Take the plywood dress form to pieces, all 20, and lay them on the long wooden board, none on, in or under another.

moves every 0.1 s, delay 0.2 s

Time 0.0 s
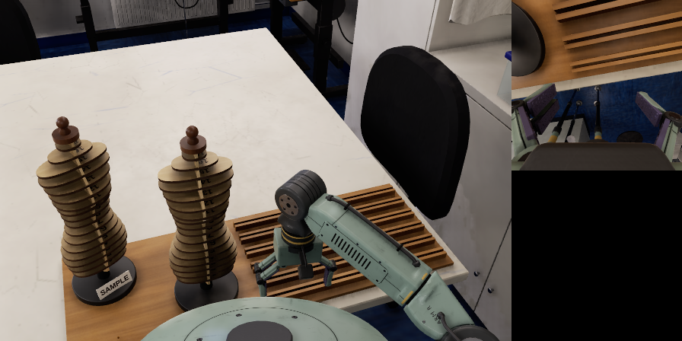C538 R521715425500600500599500512120e580683363

hold
R500497500
R500490500e500491500
R500483500e500483500
R500480500e500480500
R500484500e501482500
R500490500e501488500
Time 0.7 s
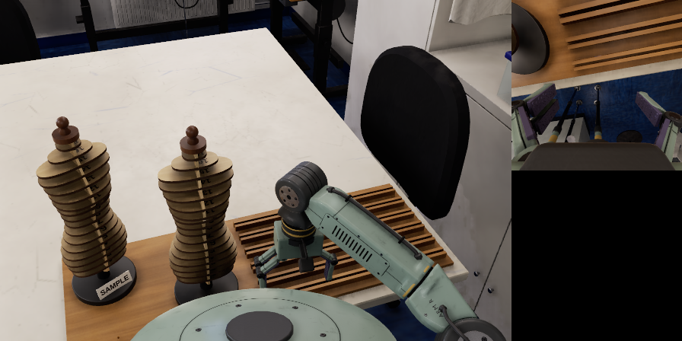C538 R521709425500600500599500512120e580676364

hold
hold
hold
hold
hold
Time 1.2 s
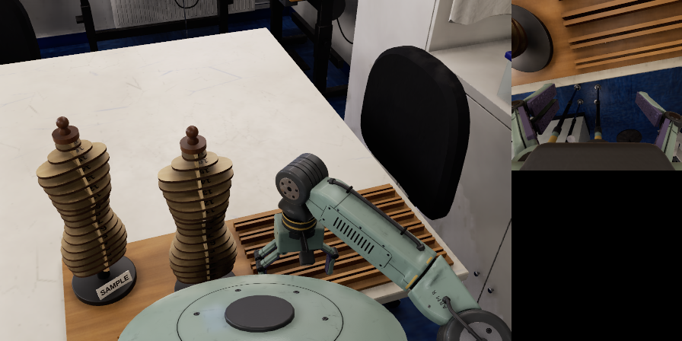C538 R521706425500600500599500512120e581674364

B500499500
B501496500
B502493500
B503489500
B504485500
B504481500
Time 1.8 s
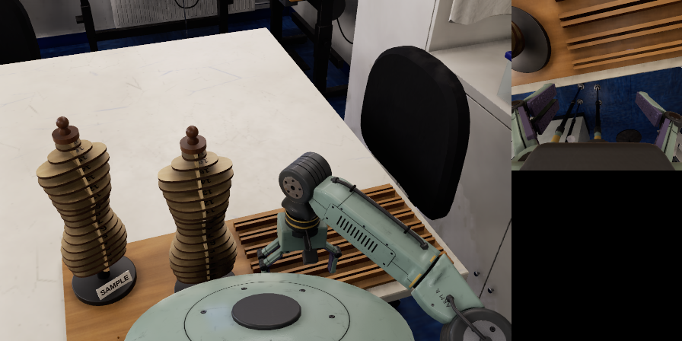C538 R523706426500600500599500512120e583673365

B505477500
B506474500
B507470500
B508468500
B508465500
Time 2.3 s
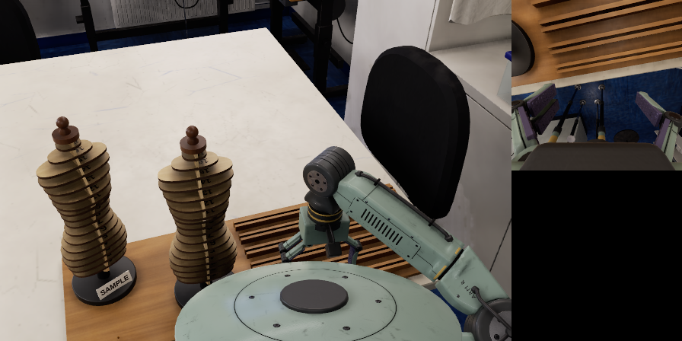C538 R536706431500600500599500512120e596673369

B509463500
B509460500
B510460499
B510459499
B510458500
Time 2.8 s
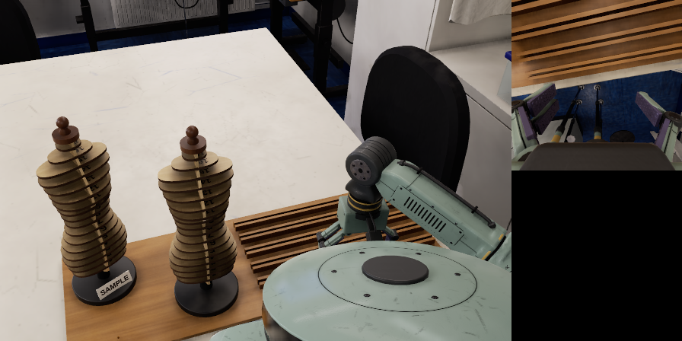C538 R556706438500600500599500512120e616673377

B510456500
B511456500
B510457500
B510457500
B510458500
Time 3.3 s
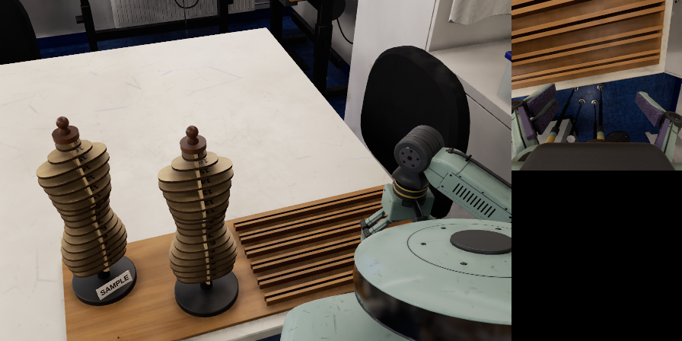C538 R579706447500600500599500512120e639674385

B510458500
B510460500
B509463500
B508466500
B508467500
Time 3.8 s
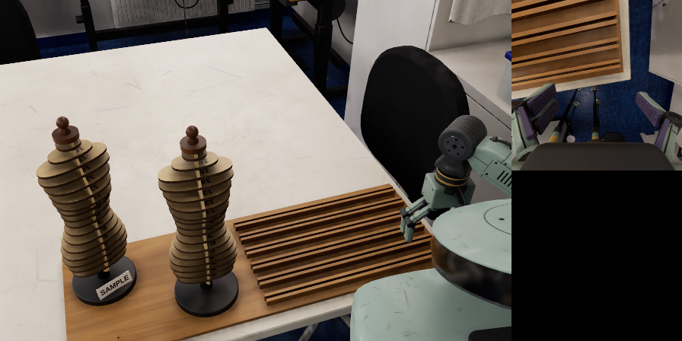C538 R603706456500600500599500512120e661674394

B507470500
B506473500
B505477500
B505480500
B504483500
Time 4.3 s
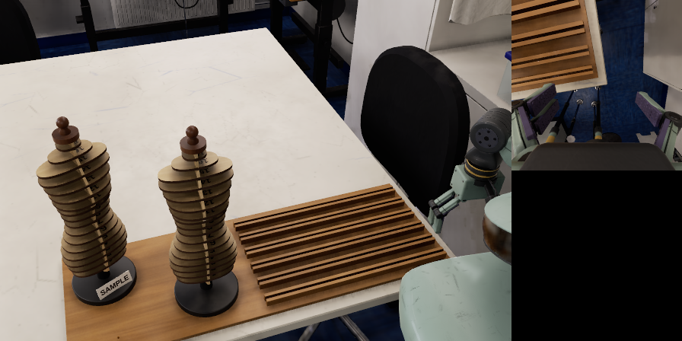C538 R616706461500600500599500512120e676674399

B503487500
B502491500
B501495500
hold
hold
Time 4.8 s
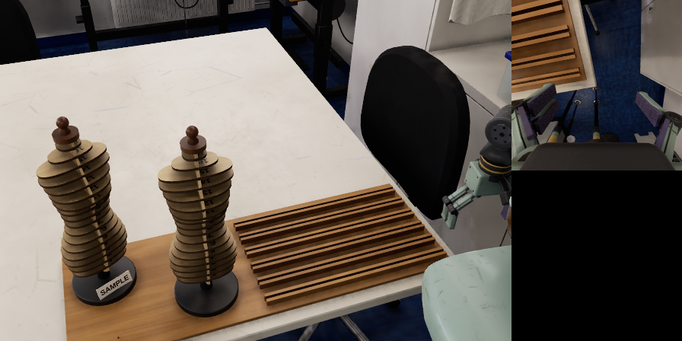C538 R623706463500600500599500512120e682674401

hold
R498500500 B500499499
R496500499 B501498498
R494500498500499500500 B502497497
R492500498 B502496495
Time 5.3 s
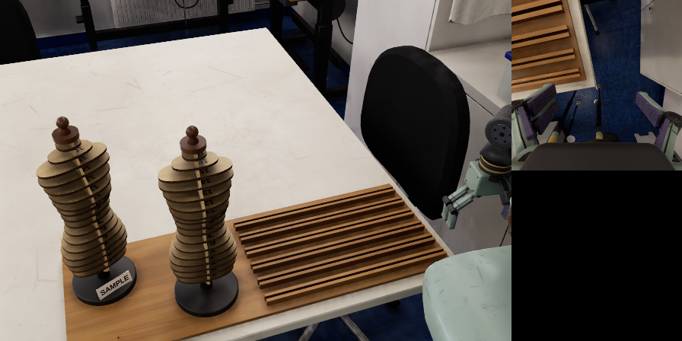C538 R622706463500600500599500512120e683673402

R489500498500499500500 B502495493
R486500497500498500500 B503494492
R483500497500498500500 B503492491
R482501497500498500500 B504491489
R480500495500497501500 B504490488
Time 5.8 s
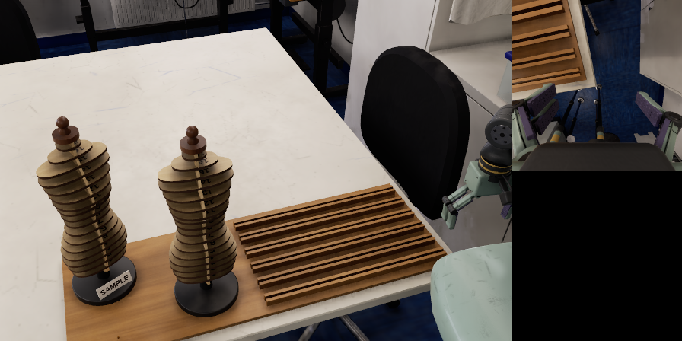C538 R622706463500600500599499512120e686672405

R477500494500497501500e493492509 B505490486
R475500494500497500500 B505489485
R473500494500497500500 B505488484
R472500494500497501500 B505487484
R472500493500496501500 B506487483
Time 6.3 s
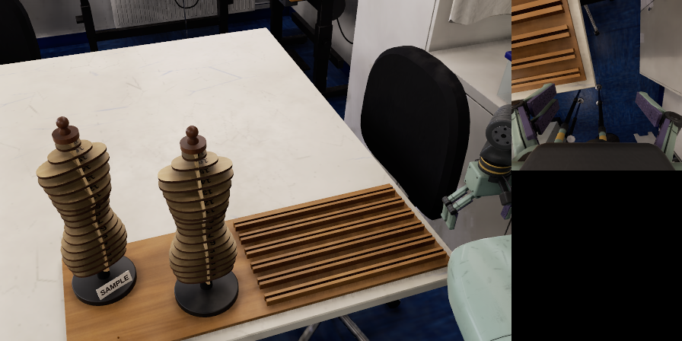C538 R622706463500600500599500512120e692668410

R469500493500496500500e488488516 B507486482
R468500493500496500500e486486516 B507485481
R468500493500496501500e485488517 B506485481
R468500492499496501500 B506485481
R468500492500497500500 B507485481
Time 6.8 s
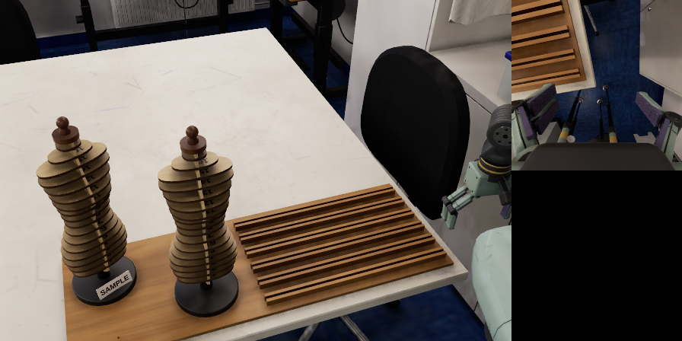C538 R622706463500600500599500513120e699661418

R468500492500496500500 B507485481
R467500493500496501500 B507485481
R468499493500496501500e481487516 B506485481
R469500492500496501500 B506486481
R469500492500496501500 B506486481
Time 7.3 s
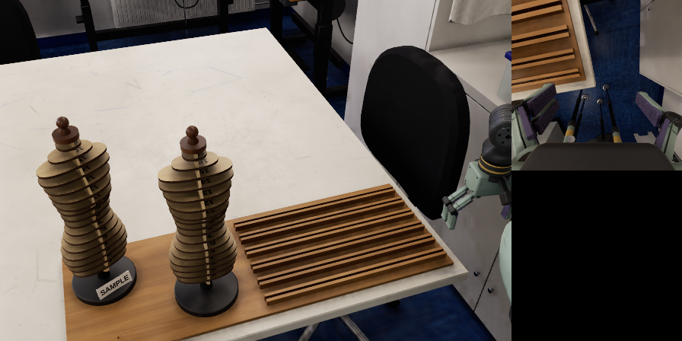C538 R622706463500600500599500513120e704654427

R470500493500497501500 B506486482
R472500494500497500500 B506487483
R472500494500497500500e482497522 B506487484
R474500494500497501500e484503524 B505488485
R477500495500497501500e485503521 B505489486
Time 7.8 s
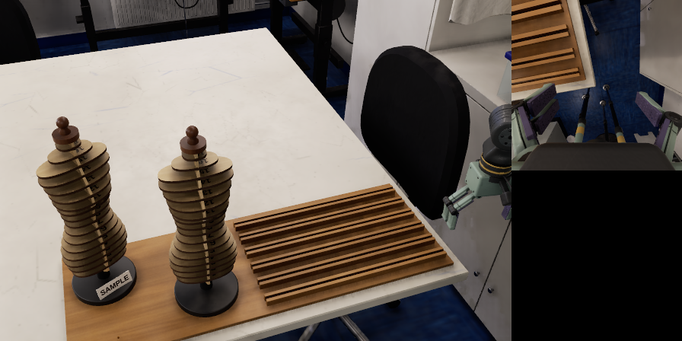C538 R622706463501600500599499512120e708650435

R478500494500497500500e484502519 B505490486
R481500495500498500500e486501516 B504491488
R483500496500498501500e488501514 B503492490
R484499497500498501500e489501512 B503493491
R487500498500498500500e490501510 B503494492
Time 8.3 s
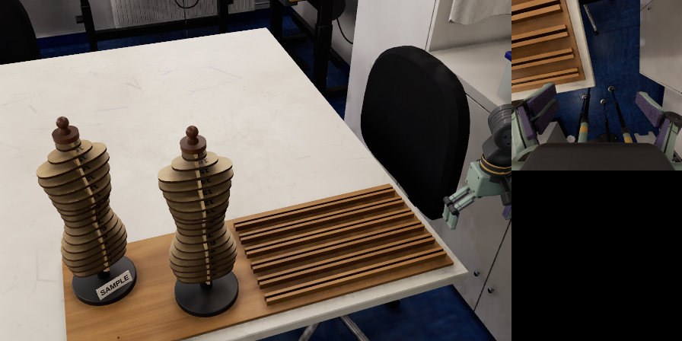C538 R623706462500600500599500512120e711650443

R490500498e492501508 B502495494
R492500498500499500500 B502496495
R495500498
R497500500 B501499498
hold
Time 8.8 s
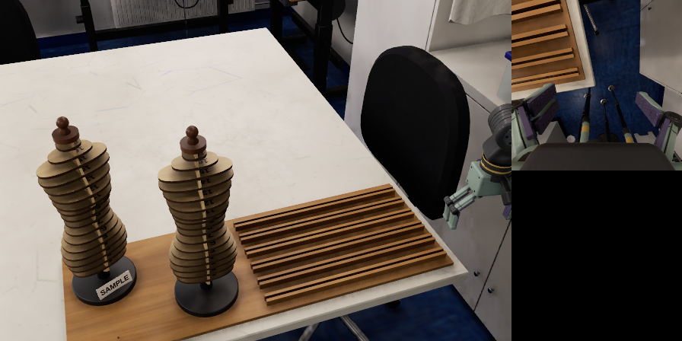C538 R623706463500600500599500512120e712650446

R500500500
hold
hold
R487502503500500500460e489508517
R473504506501499500460e475517534
R460506508503497499460e460521543
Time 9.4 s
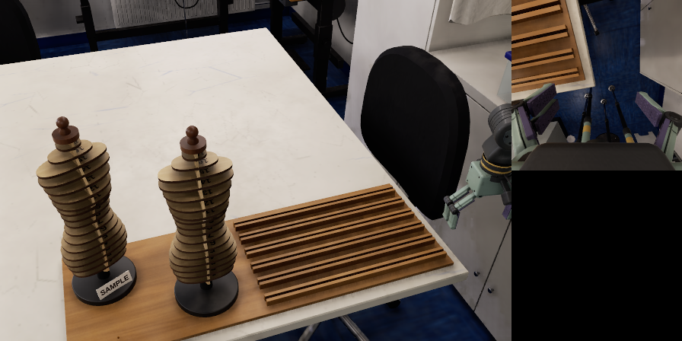C538 R623706463500600500599500512120e710652449

R452508507505495498460e448524545
R448508504509492497460e439524541
R447508501512490496460e435515529
R449507497513489496460e438501514
R451506494514487496460e439502508
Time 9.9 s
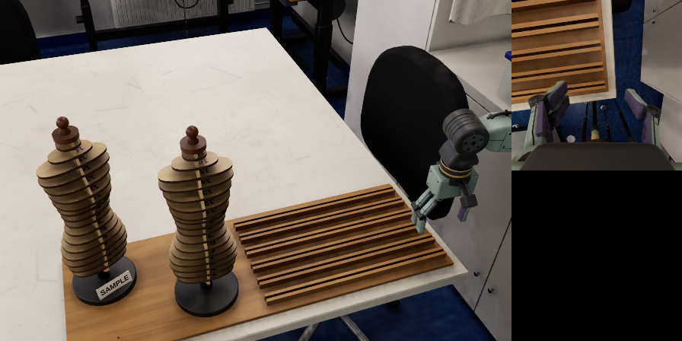C538 R598710466504599510598494521084e681663471

R454505492514487496460e442500502
R456505490514487495460
R460504488514487495460
R462503486514486496500
R464503486514486496500
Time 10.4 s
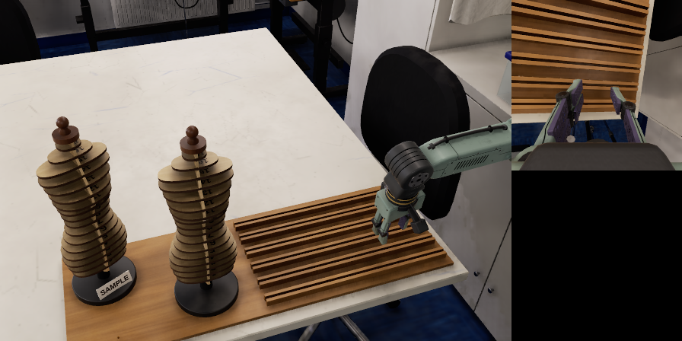C538 R572713463509593535589477539038e650661471

R467503486514487496500e457505489
R469503485514487496500e459508488
R470503484513487495500e463501483
R471501483514487495500e466496479
R473501483513487496500e469496479
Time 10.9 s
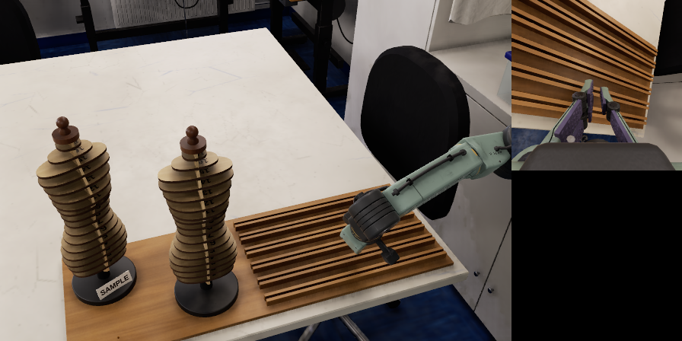C538 R554715455505580560574457551012e626661463

R474502483513487496500e471497479
R475502484513488496500
R475501483513487495500
R476501482513487495500
R477501482513487496500
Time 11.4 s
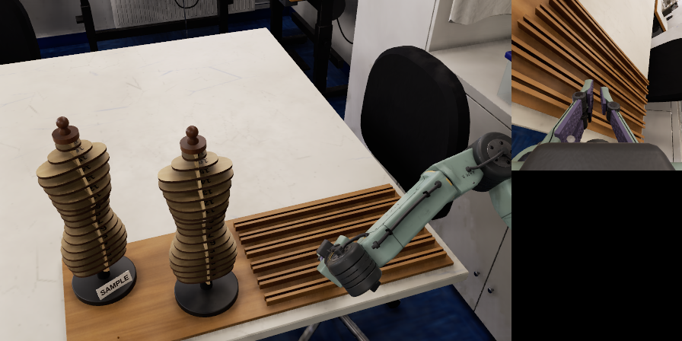C538 R539716446496562578557437553012e609661451

R478501483513487496500
R479501484513487495500e483499478
R479501483513487495500e484499478
R479501482513487495500e485500479
R480501483513487495500
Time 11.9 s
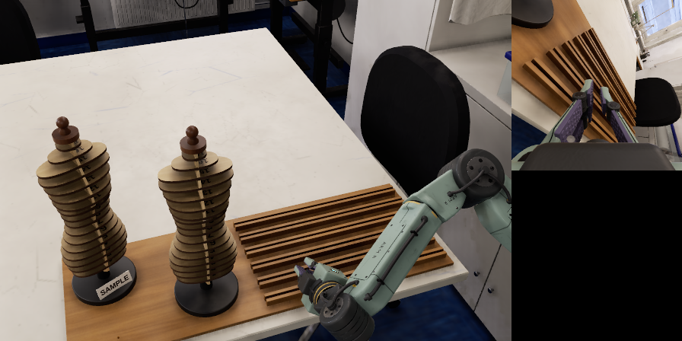C538 R526717436480542589537419546012e599661440

R481501483513487496500
R481501483513487495500e488508488
R480501483513487495500e489511492
R480501484513487495500
R481500485513487495500e493505491
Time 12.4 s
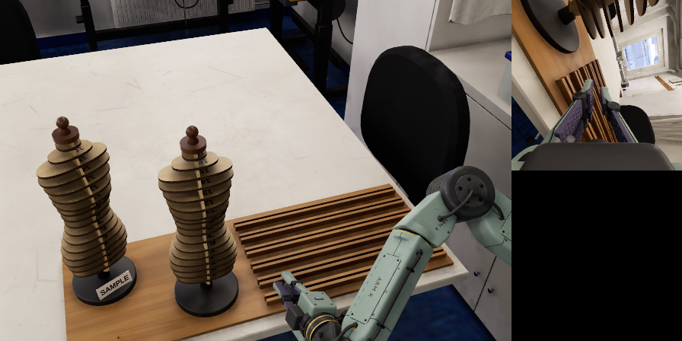C538 R515717427462522590518407531012e592664432

R481500485513487495500e493510496
R480501485513487495500e493512498
R478501487513488496500e494514501
R475500492510490497500e494519505
R474500497508492497500e495516504
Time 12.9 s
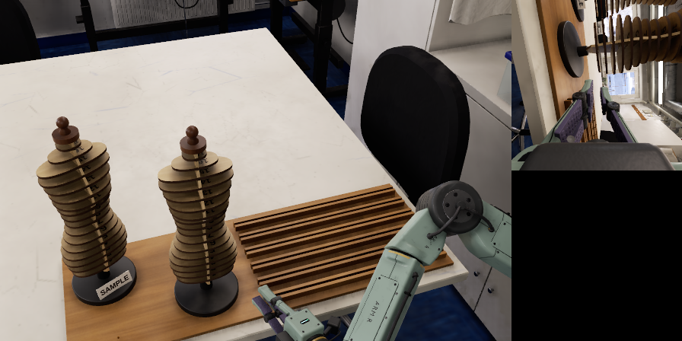C538 R504718419443506582504401510012e588670429

R483500501e498507502
R493500502501498500500
R498500502500499500500
hold
hold
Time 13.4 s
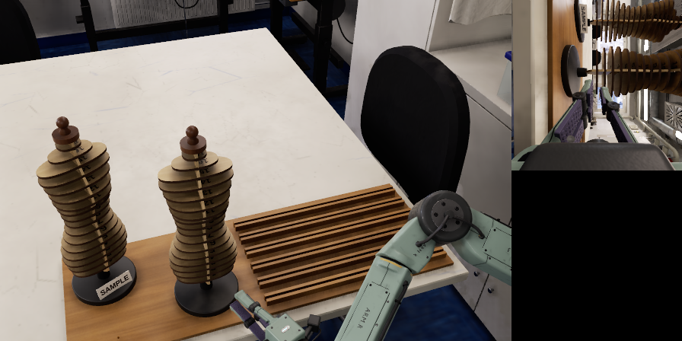C538 R494718418435500576500400500012e586674430

hold
R496500509500499500503e502506509
R492500518e505510517
R491500523500499500500e507507517
R490500523500498500495e507502513
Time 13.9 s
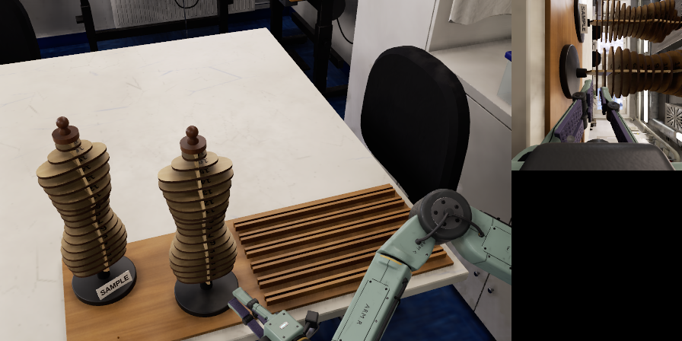C538 R493718422435500576500400500014e587676434

R487500523
R486500521e503508510
R486500518e503513512
R488500515e502511509
R493500508
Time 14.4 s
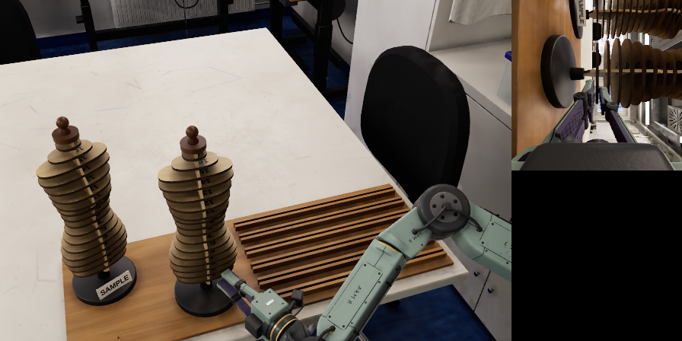C538 R486718433434500575500400500009e590680440

hold
R499500500
hold
R500500500500499500491
hold
hold
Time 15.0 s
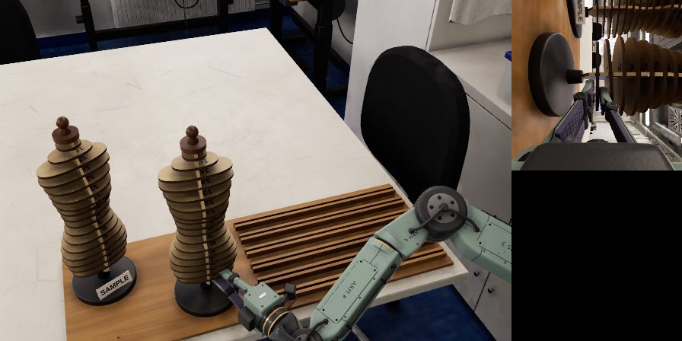C538 R484718435433500574500400500009e590681441

hold
hold
hold
R501500498
R503500491
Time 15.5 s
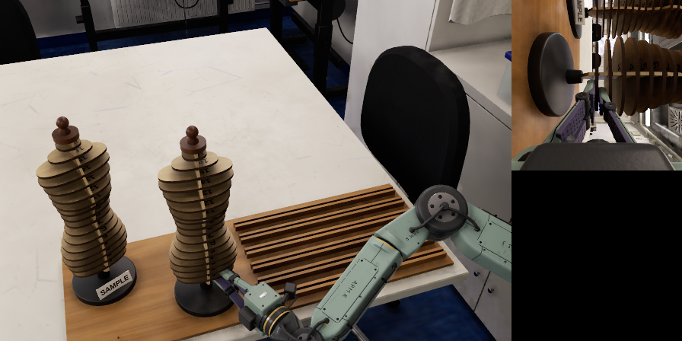C538 R484718436433500574500400500004e590681441

R506500483
R510500474
R512500469e492499486
R513500466e491499484
R515499468e493499487
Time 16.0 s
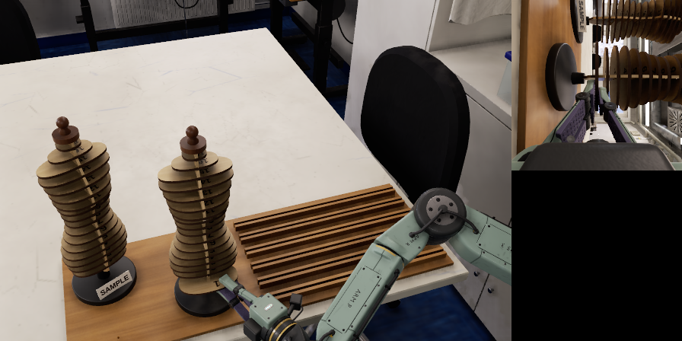C538 R488718425433500574500400500004e588681438

R527499481497501499500e502494501
R539498499494501498500e514489518
R544496514490501497500e525487532
R544496522486501495500e533488539
R542496526483501494500e539489542
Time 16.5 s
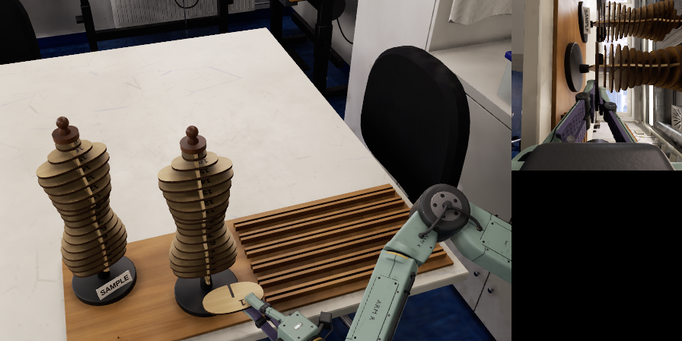C538 R507717419433511573496401512004e592677442

R542496529482501494500e545492543
R539496531483501494500e548496540
R539496534483501494500e554499539
R537495535483501494500e558503537
R535495535483501494500e560507533
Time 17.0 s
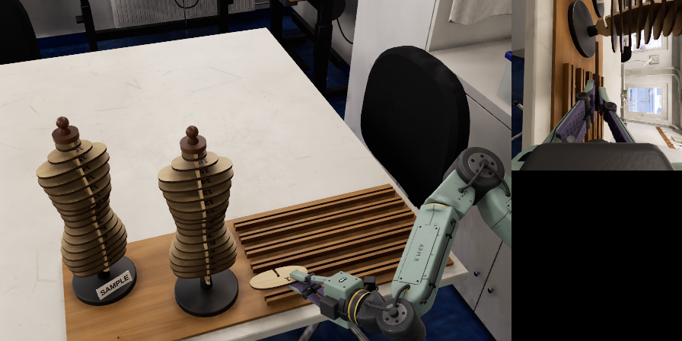C538 R527715433436539566486409540004e618673465

R534495537483501494500e562511529
R533494538483501494500e562514524
R532494540482501494500e561518519
R529495540482500494500e555520513
R528495541483500494500
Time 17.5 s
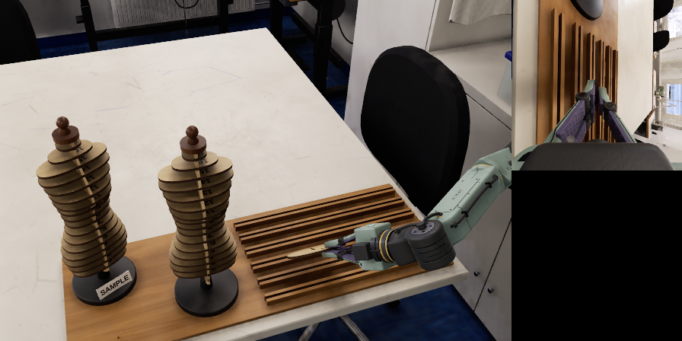C538 R546712453443565550478429567004e651680479

R526495541484501494500
R526494543483501494500
R524495543483501494500
R522496544483500494500
R520496544483500494500e510508500
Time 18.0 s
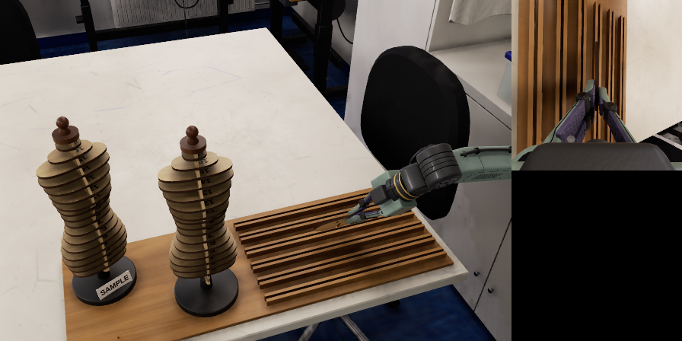C538 R561709475451583525471457586004e672691481

R518497544484501494500e503502500
R516498546484501494500e494501501
R514501547485501494500e489500501
R512504547487501495500e485498501
R508509540492500496500
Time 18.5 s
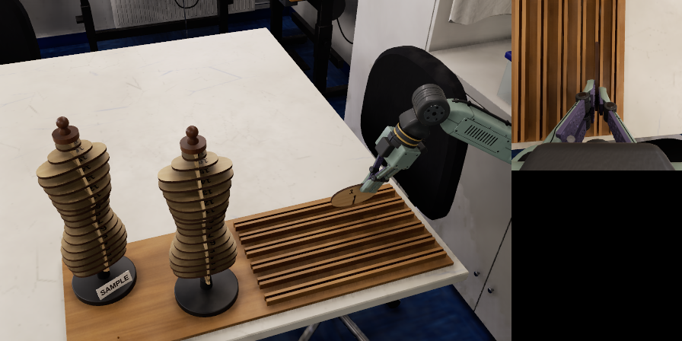C538 R571708500461592496469490594004e672694482

R504513529496500498500
R501511517499501499500
R500507507
hold
hold
